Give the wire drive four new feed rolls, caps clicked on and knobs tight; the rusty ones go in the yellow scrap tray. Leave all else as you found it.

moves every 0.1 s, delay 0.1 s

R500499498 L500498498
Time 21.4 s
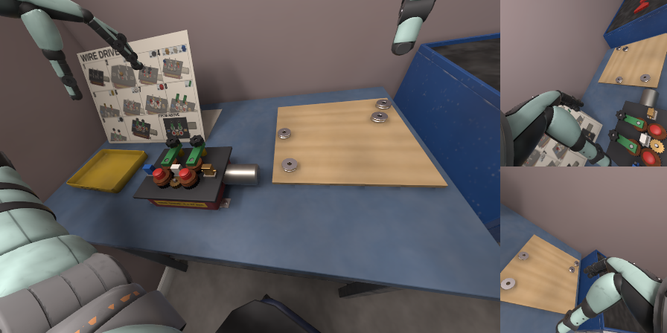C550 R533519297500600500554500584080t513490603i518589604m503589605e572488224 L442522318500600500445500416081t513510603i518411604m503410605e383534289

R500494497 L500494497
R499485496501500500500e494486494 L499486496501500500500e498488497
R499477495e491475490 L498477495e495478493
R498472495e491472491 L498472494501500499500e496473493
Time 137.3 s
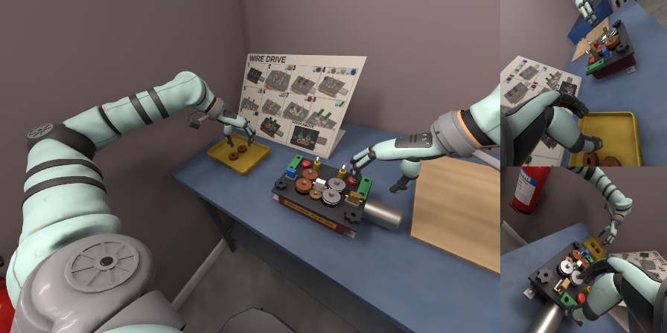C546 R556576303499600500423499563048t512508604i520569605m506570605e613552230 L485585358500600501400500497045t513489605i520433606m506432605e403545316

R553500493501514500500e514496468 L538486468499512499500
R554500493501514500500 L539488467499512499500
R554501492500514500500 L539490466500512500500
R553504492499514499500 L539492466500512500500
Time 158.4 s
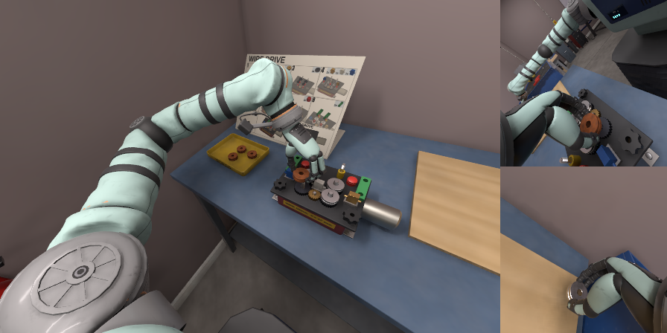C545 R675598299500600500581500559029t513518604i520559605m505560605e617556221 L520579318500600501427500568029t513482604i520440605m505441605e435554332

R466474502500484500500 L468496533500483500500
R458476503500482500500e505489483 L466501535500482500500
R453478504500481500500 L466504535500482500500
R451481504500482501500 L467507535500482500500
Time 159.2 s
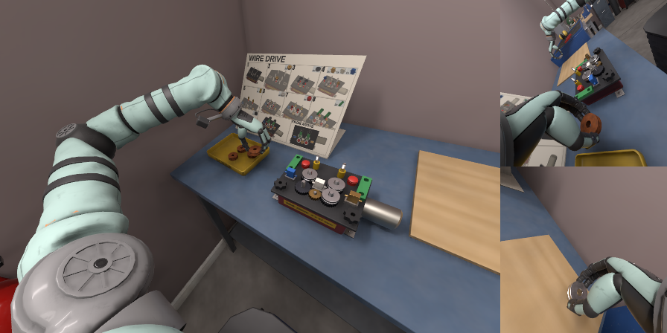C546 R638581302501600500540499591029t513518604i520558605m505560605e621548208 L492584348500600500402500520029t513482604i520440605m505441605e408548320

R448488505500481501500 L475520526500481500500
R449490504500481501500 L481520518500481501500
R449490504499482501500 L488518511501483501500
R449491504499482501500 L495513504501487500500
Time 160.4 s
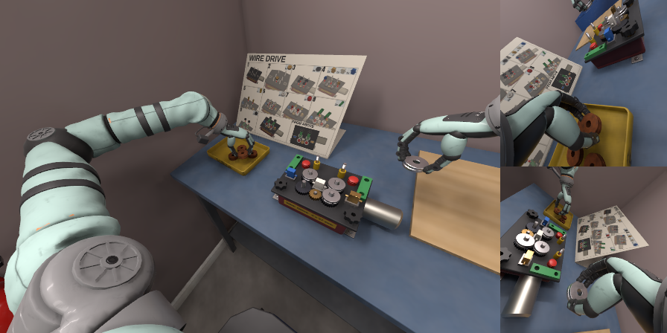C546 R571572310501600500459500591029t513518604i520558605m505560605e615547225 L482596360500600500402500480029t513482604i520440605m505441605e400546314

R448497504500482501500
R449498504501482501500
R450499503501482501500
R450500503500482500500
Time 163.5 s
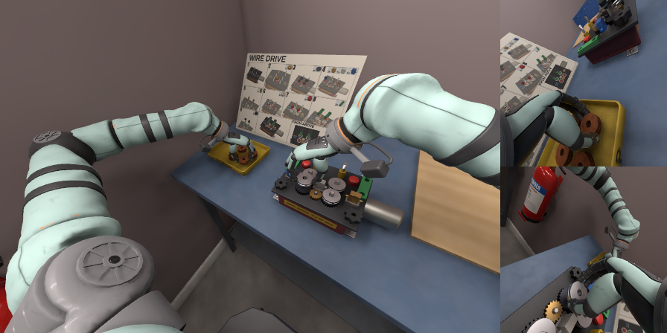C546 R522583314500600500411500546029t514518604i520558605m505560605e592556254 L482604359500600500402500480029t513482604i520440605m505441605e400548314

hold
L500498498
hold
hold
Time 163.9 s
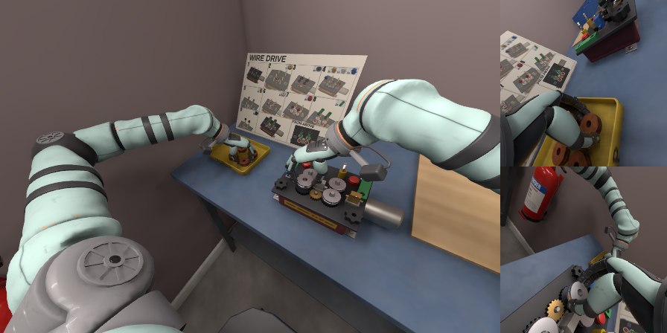C546 R522584314500600500411500546029t513518604i520558605m505560605e593557254 L482605359500600500402500480029t513482605i520440605m505441605e400549314

R500500498
R500503498
R500506498
R501507498
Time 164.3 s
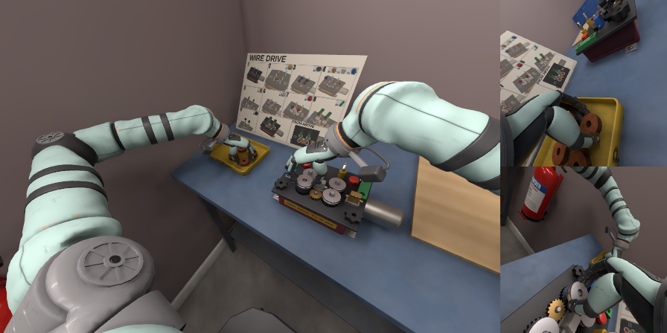C546 R522585314500600500411500546029t512518604i520558605m505560605e593558254 L482605359500600500402500480029t513482605i520440605m505441605e400549314

R501505498
R500503498
hold
hold
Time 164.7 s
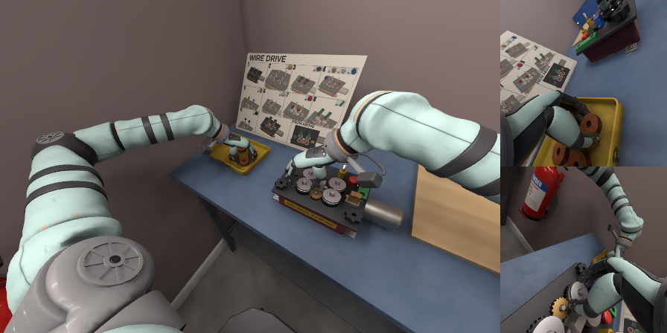C546 R522588314500600500411500546029t512518604i520558605m505560605e593560253 L482605359500600500402500480029t513482605i520440605m505441605e400549314

Rt502516496i499492498m501492498 Lt501483496i499510498m500508498
R501499498t501506499i500497499m500497499 Lt500493499i500504499m500503499
Rt500499500i500501500m500501500 Lt500501500i500499500m500499500
Ri500501500 Lt500501500m500499500
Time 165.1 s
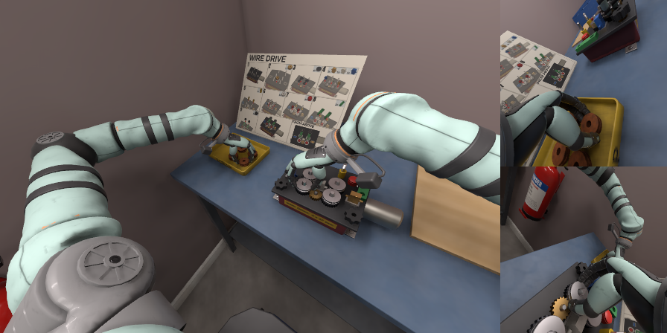C546 R522588314500600500411500546030t513518604i520559605m505561605e593560253 L482605359500600500402500480030t513483605i521439605m505441605e400549314

Rt500499500 Lt500501500i499498500m500498500
R500499499 Lt500502500i500498500m500498500
Lt500505500i500495500m500494500
Lt500508500i500493500m500492500
Lt500506500
Lt500503500m500496500
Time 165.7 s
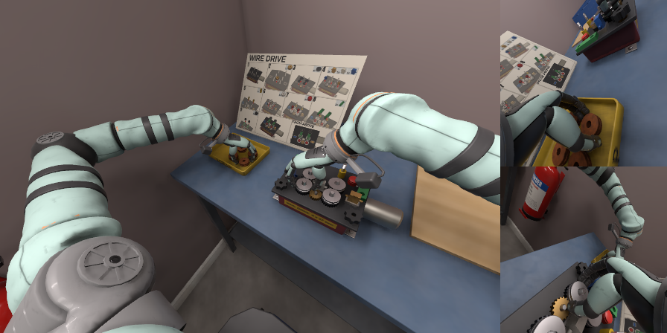C546 R522588314500600500411500546033t512516604i520560605m505562605e593560253 L482605359500600500402500480042t513488605i520434605m505434606e400549314

Rt500501500
Ri499499500
R500498498
R500495498 L500495498
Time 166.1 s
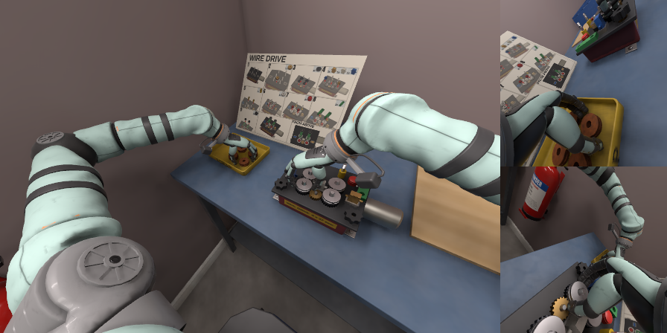C546 R522588314500600500411500546033t512516604i520560605m505562605e593560254 L482605359500600500402500480048t513491605i520430605m505431606e400549314

R501491499 L500490498
R501486499 L500484499
R500483498500501500500 L501479499500499500500
R501485500500508500500i501501500 L501475499500496500500
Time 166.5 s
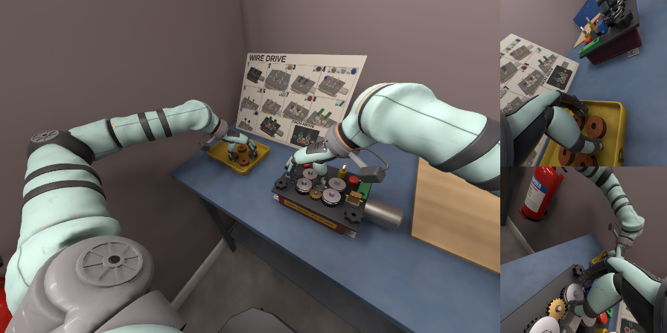C546 R522584314500600500411500546032t512516604i519560605m505562605e593558254 L482600359500600500402500480048t513491605i520430605m505430606e400547314

R502488504500517500500 L501472499500492500500
R503490508500527500500 L503465500500487500500
R504491512501534500500i500501500 L505459503500484500500
R505492514501537500500 L508459506500482500500
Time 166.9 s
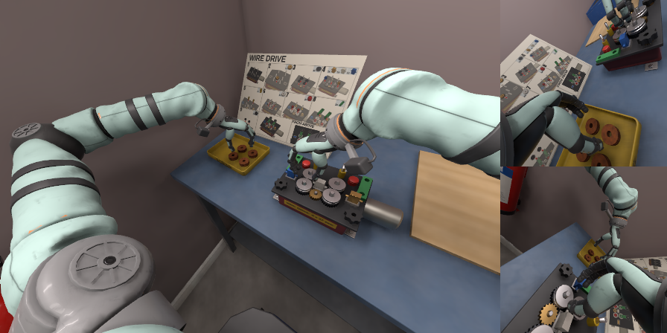C546 R523580317500600499430501572032t512517604i520561605m505562605e593551253 L483587360500600500406500465048t513491605i520430605m505430606e400543312

R505494515500538500500 L512463508500482500500e513499511
R505495516501537500500 L514474511501482500500e515501513
R506496517501537499500 L514485511501483500500
R506497517500538499500 L509494507500486500500
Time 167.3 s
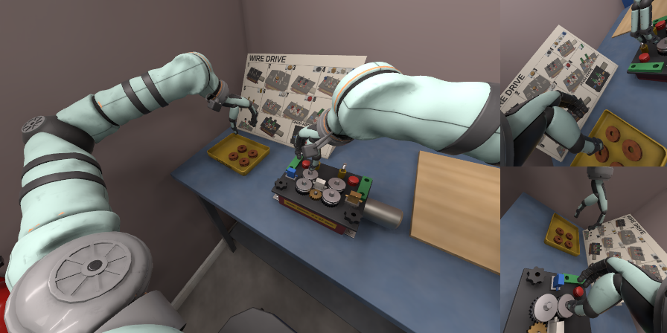C546 R526578325500600499480501598032t512517604i520561605m505562605e589540254 L488574365500600500420500441048t513491605i520430605m505430606e404541316

R505499516501538499500 L505499502501490500500
R504500514501537499500 L502500499501495500500
R503501511501536499500
R503503506501529499500
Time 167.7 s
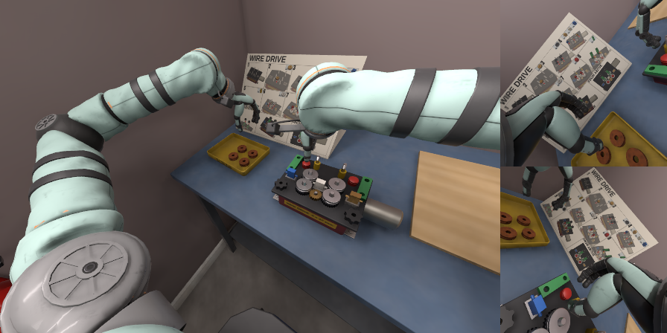C546 R528578331499600499530501595032t512517604i520561605m505562605e577530259 L490574366500600500428500431048t513491605i520430605m505430606e407542318

R502504503501521499500
R501505501500511500500
R501506499
R501506498
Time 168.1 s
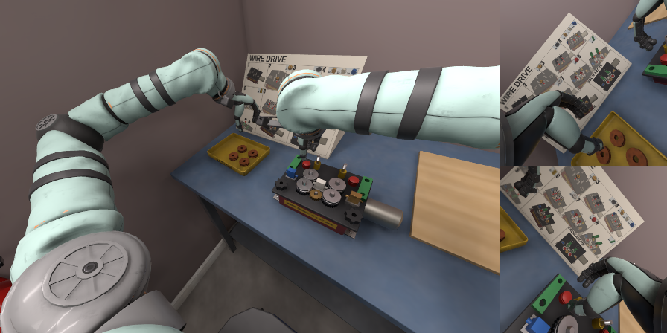C546 R529581334500600499560501580032t512517604i520561605m505562605e568528261 L490574366500600500427500431048t513491605i520430605m505430606e408542318

R500503498
hold
R500499498
R500499498
hold
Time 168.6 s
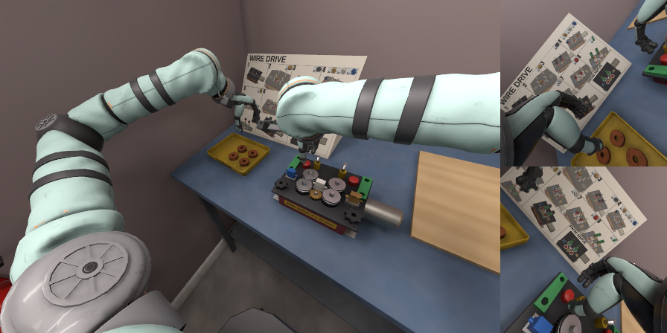C546 R529583334500600500560500580032t512517604i520561605m505562605e568529262 L490574366500600501427500431048t513491605i520430605m505430606e407542318

hold
R501503499 L500498499
R502507499501500499500
R502511499
R501512499
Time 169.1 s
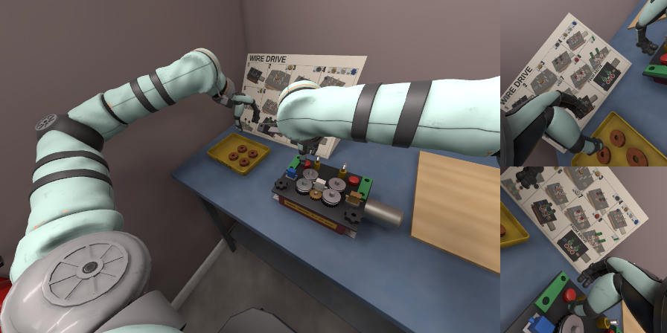C546 R529585334500600500559500580032t512517604i520561605m505562605e568530262 L490574366500600500427500431048t513491605i520430605m505430606e407542318

R500510499
R500507499
R501503498
hold
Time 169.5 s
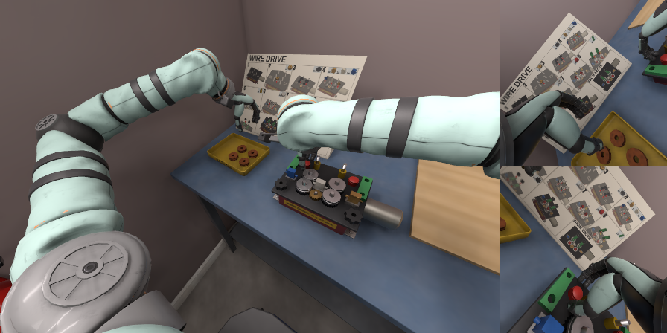C546 R529590334501600500559499580032t512517604i520561605m505562605e568533263 L490574366500600500427500431048t513491605i520430605m505430606e407542318

hold
hold
Rt500505500i500495500m501495500
Rt500511500i500489500m501489500
Rt500510500i500491500m500491500
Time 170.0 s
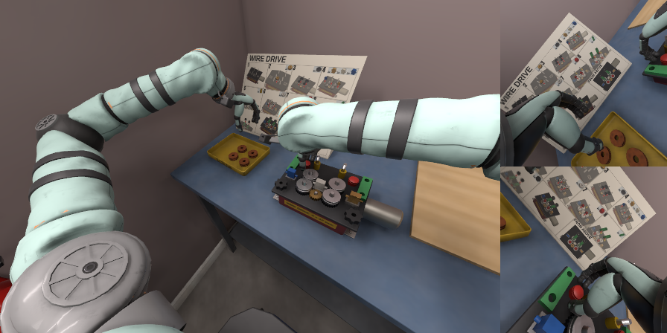C546 R529590334501600500559499580028t512519604i520559605m505559605e568533263 L490574366500600500427500431048t513491605i520430605m505430606e407542318

Rt501505499i500498499m500498499
Rt501511497i499496499m499497498
Rt502518494i499493498m500493497
R500497499i499492497
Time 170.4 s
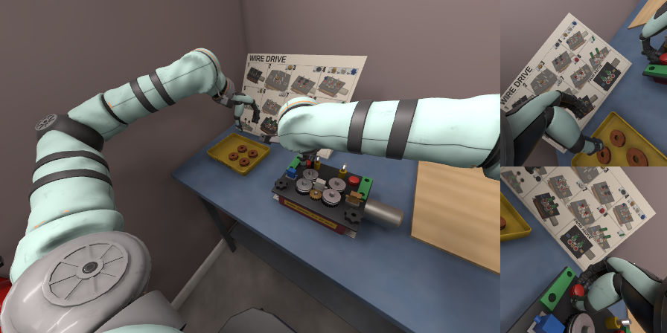C546 R529590334501600500559499580016t513526604i520554605m505554605e568533263 L490574366500600500427500431048t513491605i520430605m505430606e407542318

R500493498t502516495i498490497m500491497
R500489498i498490497
R500485498
R500481499t502517494
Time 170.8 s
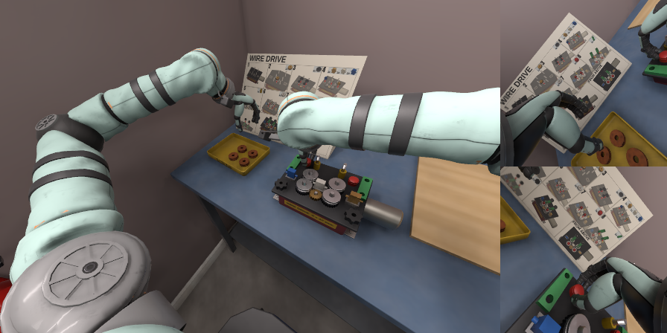C546 R529587334501600500560499580014t513526604i520553605m506553605e568532262 L490574366500600500427500431048t513491605i520430605m505430606e407542318

R500478499
R500480497500496500500
R499485494500487500500
R498489490500477501500
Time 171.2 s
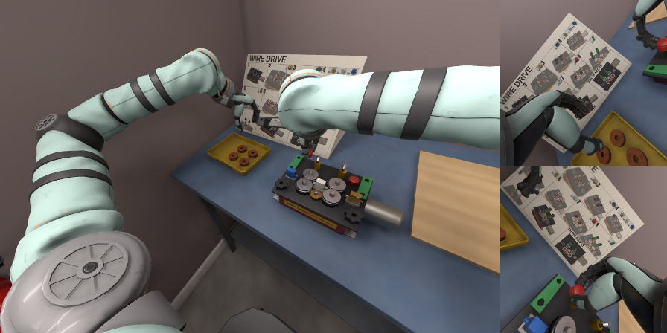C546 R529579334501600500555499583014t513526604i520553605m506553605e569528261 L490574366500600500427500431048t513491605i520430605m505430606e408542318

R497491485500468501500
R496493483500463500500
R495494482500462500500
R494496482499462500500
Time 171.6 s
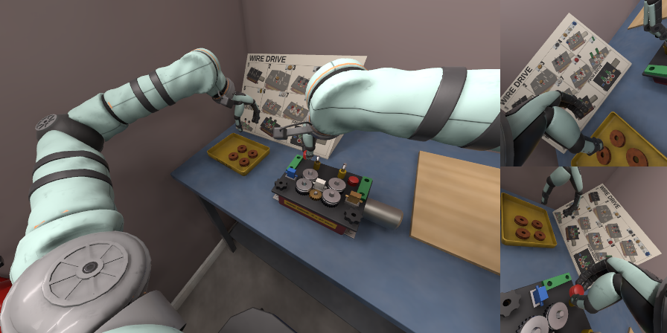C546 R527576328501600501509499600014t513526604i520553605m506553605e581531257 L490574366500600501427500431048t513491605i520430605m505430606e407542318

R494497481499462501500
R494498481499461501500
R495499482500461501500
R495501483500462501500
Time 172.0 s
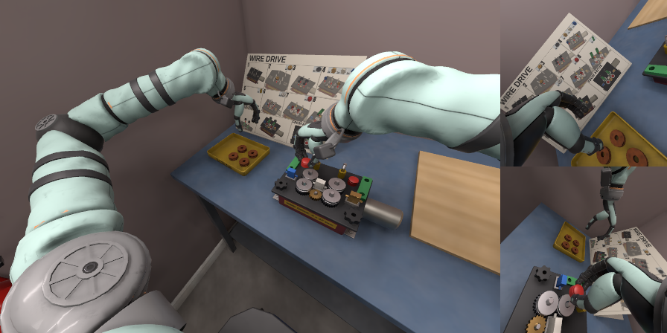C546 R525575321501600500459500591014t513526604i520553605m506553605e591541253 L490574366500600500427500431048t513491605i520430605m505430606e407542318

R495503485499463501500
R496504489499468500500
R498504493500476500500
R499504495500485501500
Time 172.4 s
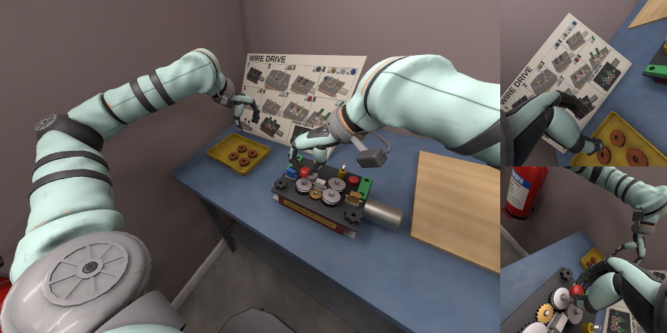C546 R522577315500600500415500553014t513527604i520553605m506553605e593550254 L490574366500600500427500431048t513491605i520430605m505430606e407542318

R499505497
R500504498499499500500
Rt501516494
hold
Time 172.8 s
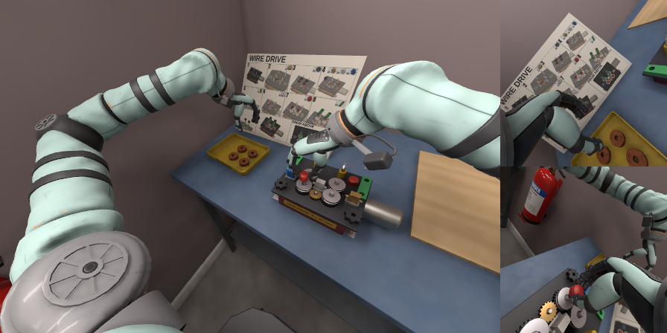C546 R522579315500600500411500545014t513527604i520553605m506553605e592554254 L490574366500600501427500431048t513491605i520430605m505430606e407542318

hold
hold
hold
R502500498501500500500
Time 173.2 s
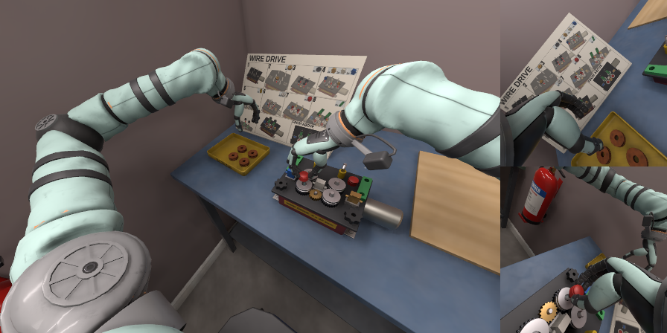C546 R522579315500600499411500545014t512527604i520553605m506553605e592554254 L490574366500600500427500431048t513491605i520430605m505430606e407542318

R503502498501499499500
R502504498
R501506499
R500506499
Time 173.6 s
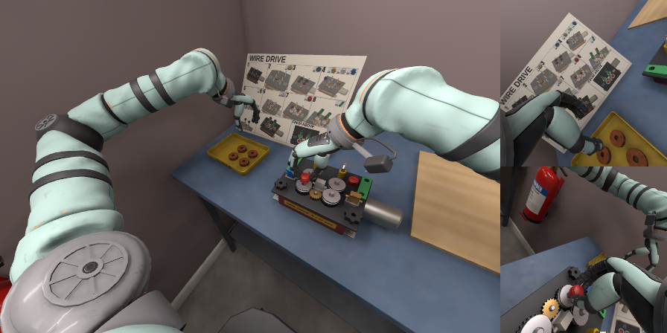C546 R523581315500600500410500544014t512527604i520553605m506553605e592555254 L490574366500600501427500431048t513491605i520430605m505430606e407542318

R500505498
R500503498
hold
hold
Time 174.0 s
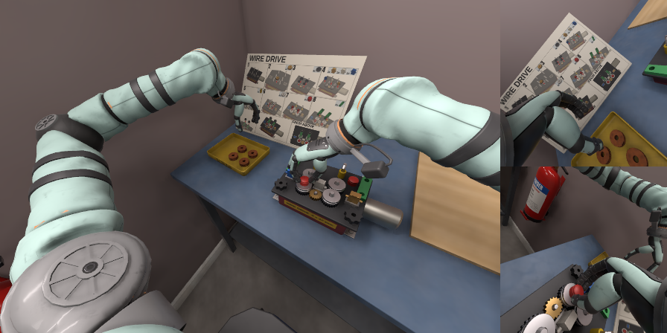C546 R523584315500600500410500544014t512527604i520553605m506553605e592557254 L490574366500600500427500431048t513491605i520430605m505430606e407542318

hold
R500501498
R501504498
R501505499
R501506499
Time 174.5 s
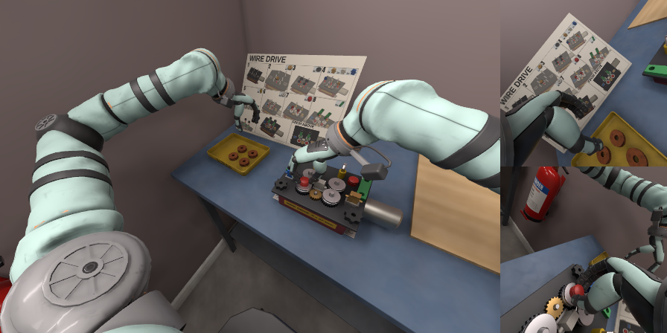C546 R523585315500600500410500544014t512526604i520553605m506553605e593557254 L490574367500600501427500431048t513491605i520430605m505430606e407542318

R501506499
hold
R501504499
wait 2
R501500499t503513496i499494498m500494498
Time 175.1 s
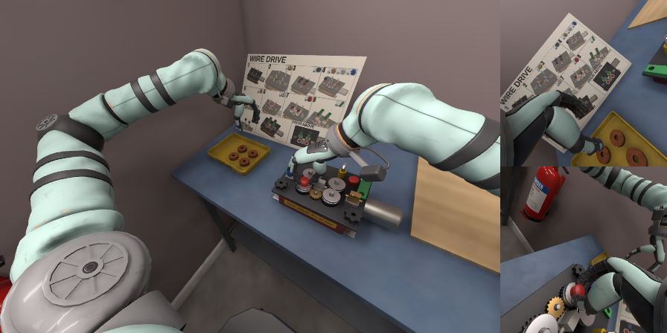C545 R523585315500600501410500544014t512526604i520553605m506553604e593558254 L490574367500600501427500431048t513491605i520430605m505430606e408542319

R501497499t502510498i499495499m500496499
R501496499t502508498i499496499m500497499
R501495499t501506499i499496499
R500494498t501505499i499497499
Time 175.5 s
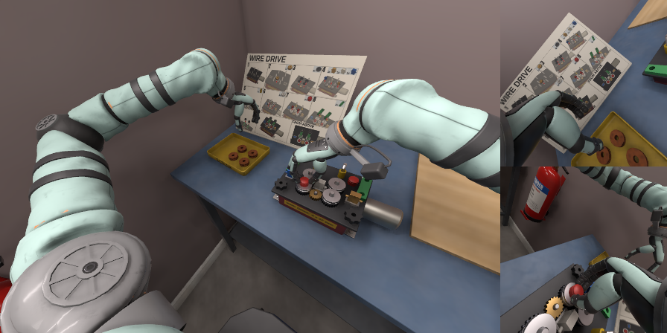C546 R523584315500600500410500544015t512526604i520554605m506553605e592557254 L490574367500600500427500431048t513491605i520430605m505430606e407542318

R500491498t501504499m499498499
R501489498t501504499
R501489498t500503499i500498500m500499500
R500491499t500501500
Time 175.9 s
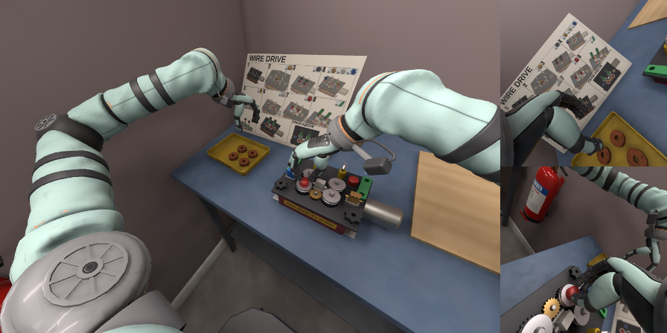C546 R523581314500600500410500544009t513529603i519551604m505552604e592555254 L490574366500600501427500431048t513491605i520430605m505430606e407542318

R500494499
Rt500499501i501499500m500498501
Rt500500501i500499500m500499500
Rt500499501i500499500m500499500
Rt500501500
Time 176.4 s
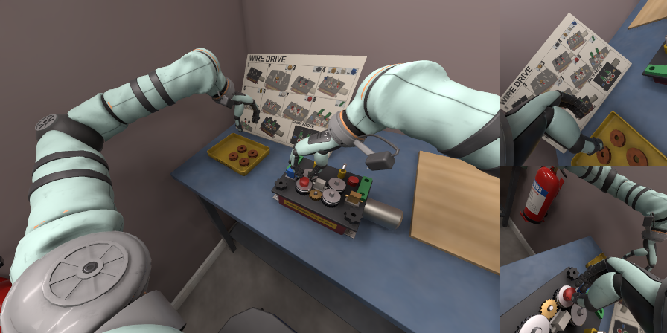C546 R523580315500600500410500544008t513529604i520550605m505550605e592554254 L490574366500600500427500431048t513491605i520430605m505430606e407542318

Rt500503499i500498500m500498500
Rt500501500i500501500m500500501
R500498499500502500500t500502500i500499500m500499500
R502495499500509500500t500498500i500503500m500503500
R504493498501518500500t500492500i500508500m500508500
R509492498501528500500t500487500i500511500m500511500
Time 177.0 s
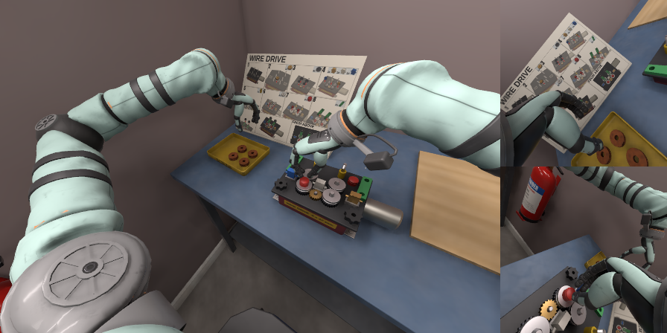C546 R523579315501600500413500550006t513531604i520550605m505550605e593553253 L490574366500600500427500431048t513491605i520430605m505430606e407542318

R516492499500535501500t500488500i500510500m500509500
R522493500500537501500
R527494500500538500500i500502500
R528496500500538500500
